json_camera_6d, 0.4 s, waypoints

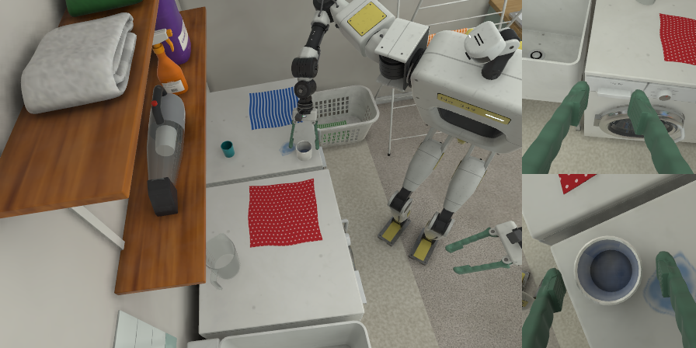R 189 -127 1497, 4 88 47, -98 -7 21, 100. L 534 232 935, -73 42 54, -5 -82 57, 44. Camera 1238, -14 -56 -82
{"right": {"position": [0.189, -0.127, 1.497], "rotation": [-0.215, 0.465, -0.859, -0.976, -0.067, 0.208], "gripper": 0.100}, "left": {"position": [0.534, 0.232, 0.935], "rotation": [-0.685, -0.390, -0.616, -0.047, -0.819, 0.572], "gripper": 0.044}}

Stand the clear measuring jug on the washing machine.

{"right": {"position": [0.159, -0.122, 1.442], "rotation": [-0.218, 0.471, -0.855, -0.975, -0.065, 0.213], "gripper": 0.095}, "left": {"position": [0.535, 0.232, 0.934], "rotation": [-0.685, -0.390, -0.616, -0.048, -0.819, 0.572], "gripper": 0.044}}
